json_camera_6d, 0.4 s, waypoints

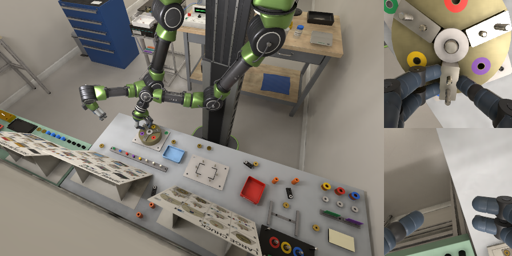R -575 -74 1136, 5 58 81, 82 45 -36, 50, tips 0 -34 131, 12 33 132, -12 33 132. L -281 -9 1108, 4 57 82, -79 52 -33, 14, tips 0 17 145, 12 -14 146, -12 -14 146. Base. Camera 1808, -4 -58 -81
{"right": {"position": [-0.575, -0.074, 1.136], "rotation": [0.575, -0.681, 0.454, 0.817, 0.447, -0.364], "gripper": 0.050, "thumb": [0.000, -0.034, 0.131], "index": [0.012, 0.033, 0.132], "middle": [-0.012, 0.033, 0.132]}, "left": {"position": [-0.281, -0.009, 1.108], "rotation": [0.613, 0.633, -0.474, -0.790, 0.519, -0.328], "gripper": 0.014, "thumb": [0.000, 0.017, 0.145], "index": [0.012, -0.014, 0.146], "middle": [-0.012, -0.014, 0.146]}, "base": [0.000, 0.000, 0.000]}

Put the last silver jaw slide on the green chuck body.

{"right": {"position": [-0.575, -0.074, 1.136], "rotation": [0.575, -0.681, 0.454, 0.817, 0.448, -0.364], "gripper": 0.050, "thumb": [0.000, -0.035, 0.131], "index": [0.012, 0.033, 0.132], "middle": [-0.012, 0.033, 0.132]}, "left": {"position": [-0.281, -0.009, 1.110], "rotation": [0.613, 0.633, -0.473, -0.789, 0.519, -0.328], "gripper": 0.000, "thumb": [0.000, 0.004, 0.140], "index": [0.012, -0.002, 0.141], "middle": [-0.012, -0.001, 0.141]}, "base": [0.000, 0.000, 0.000]}
